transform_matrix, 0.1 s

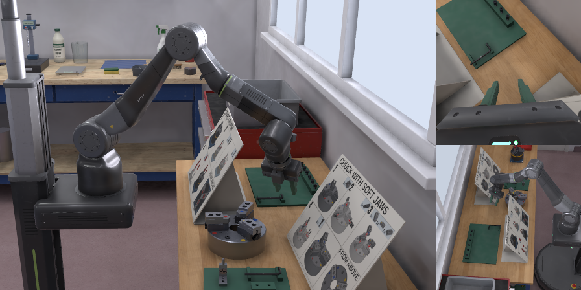R 647 -145 125, 26 40 -88, 85 -52 2, 42. Base. Camera 332 -1647 805, 6 94 -33, 100 -6 1
matrix: 0.449 0.854 0.263 0.647 0.754 -0.520 0.400 -0.145 0.479 0.019 -0.878 0.125; gripper: 0.042
base: 0.000 0.000 0.000

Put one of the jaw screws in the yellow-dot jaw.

matrix: 0.418 0.840 0.346 0.696 0.671 -0.542 0.506 -0.100 0.612 0.021 -0.790 0.121
